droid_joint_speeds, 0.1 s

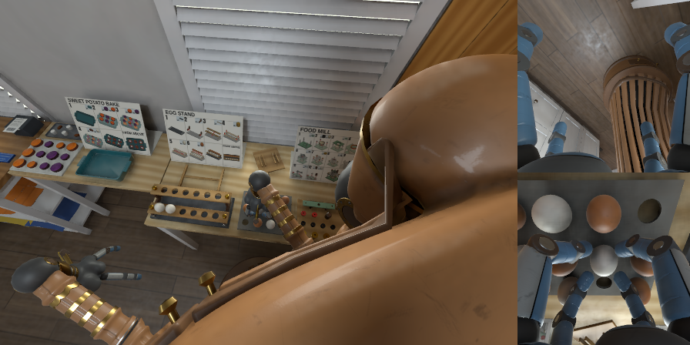R joints 5 -21 -4 121 -2 -100 -5, 370 -234 52, -1 0 -100, 100 6 -1, 51, tips 0 -35 179, 35 0 179, 0 35 178, -35 0 179. L joints -3 -6 27 118 3 -113 127, 435 418 131, 0 0 -100, 86 -50 0, 195, tips 0 110 179, 110 0 179, 0 -110 179, -110 0 179. Torso joints 563. Base. Camera 89 -37 991, 42 -28 -86, -56 -83 0

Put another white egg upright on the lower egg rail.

[0.00, 0.00, 0.01, -0.01, 0.00, 0.00, -0.01, 0.74, 0.000, 0.000, 0.000, 0.000, 0.000, 0.000, 0.000, 0.000, 0.000, 0.000, 0.000, 0.000, 0.00, 0.00, 0.00, 0.00, 0.00, 0.00, 0.00, 0.00, 0.000, 0.000, 0.000, 0.000, 0.000, 0.000, 0.000, 0.000, 0.000, 0.000, 0.000, 0.000, 0.000, 0.000, 0.000, 0.00]
